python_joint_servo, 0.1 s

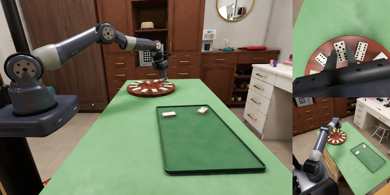R joints -43 76 22 -4 64 0, 612 503 59, 27 17 -95, 69 -72 6, 26. Torso joints 505. Base. Camera 583 -564 316, -9 93 -35, 100 8 -4
arm.servo_j([-0.755, 1.327, 0.379, -0.063, 1.116, 0.005])
arm.gripper.move(0.026)
torso.move(0.505)
base.move(0.000, 0.000, 0.000)

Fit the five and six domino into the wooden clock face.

arm.servo_j([-0.760, 1.335, 0.366, -0.063, 1.118, 0.009])
arm.gripper.move(0.016)
